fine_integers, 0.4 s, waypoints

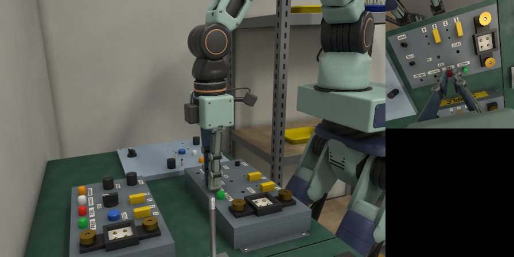R 476 123 56, 0 0 -100, 0 100 0, 14. Base. Camera 713 704 348, -31 -91 -28, -94 33 -3
47556,12271,5645,-78,-31383,-59,1438,0,0,0

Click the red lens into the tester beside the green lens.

47548,12272,5057,-68,-31447,-45,46,32,-14,0
